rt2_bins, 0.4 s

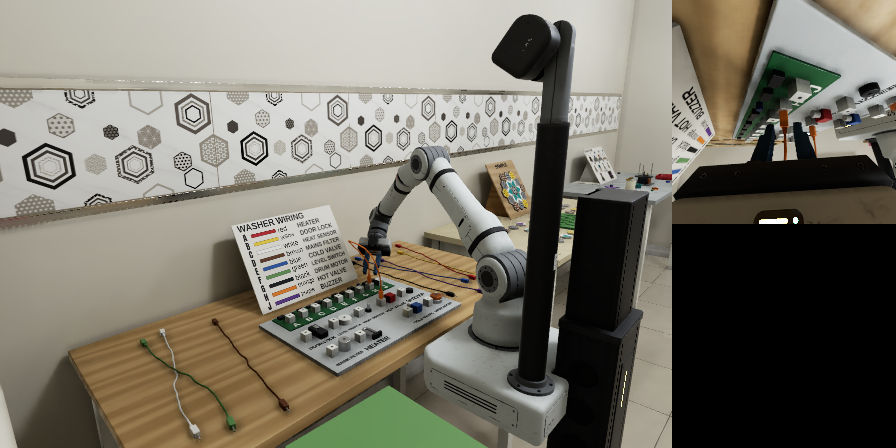R 561 -50 895, -37 66 -66, -87 -48 0, 26. Base. Camera -384 958 1415, 72 -65 -25, -68 -73 -3

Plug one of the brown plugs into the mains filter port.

0 129 126 185 87 106 109 195 128 128 128
